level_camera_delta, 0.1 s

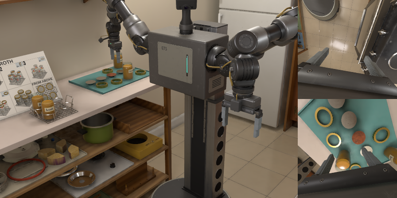R -236 657 2202, 0 100 0, -46 0 89, 86. L 288 573 1069, 0 100 0, 70 0 -71, 110. Base. Camera 801, -1 39 92, 100 4 0

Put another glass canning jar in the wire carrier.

R553501501500500499500 L500500500 B500500500
